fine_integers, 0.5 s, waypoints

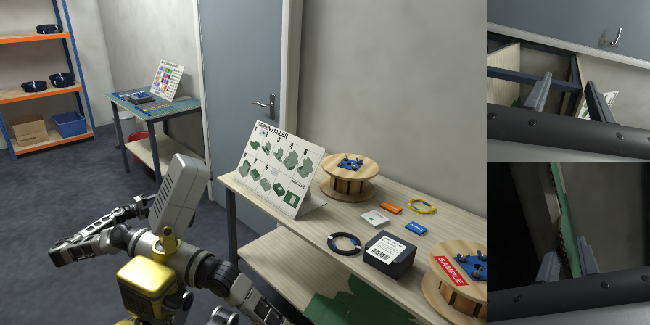R 355 -490 304, 99 -15 0, 0 1 100, 25. L 419 394 684, 91 -41 0, 0 0 100, 50. Base. Camera -616 -690 1620, 77 45 -46, 49 -87 -2
35469,-48972,30376,12724,10955,10914,2490,41865,39414,68389,13802,8969,8957,4986,0,0,0

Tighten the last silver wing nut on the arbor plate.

35760,-48972,30317,12769,10969,10903,2490,41863,39410,68381,13803,8968,8957,4986,-3,0,0
